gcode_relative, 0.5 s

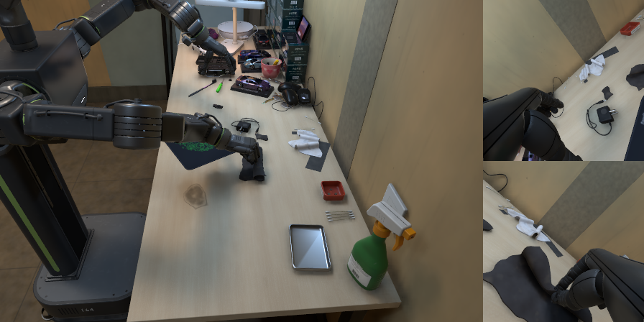R 636 -78 30, 37 -4 -93, 92 -11 37, 0, tips 13 32 106, 15 44 106, 5 37 56, -8 35 50, -18 34 45. L 538 183 205, 0 0 -100, -100 0 0, 81, tips 13 10 103, 18 -89 104, 3 -90 105, -11 -90 102, -24 -88 86. Camera 538 -867 696, 6 76 -64, 100 -7 0

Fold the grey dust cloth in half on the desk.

T1 G91 G1 X-1.0 Y0.1 Z0.1 A0.5 B3.5 C0.0 S13.6
T1 M100 (thumb) -0.9 -21.8 2.3
T1 M100 (index) -3.3 24.3 2.1
T1 M100 (middle) 0.0 -0.1 5.6
T1 M100 (ring) 0.1 -1.1 3.2
T1 M100 (little) 0.4 -2.0 2.7
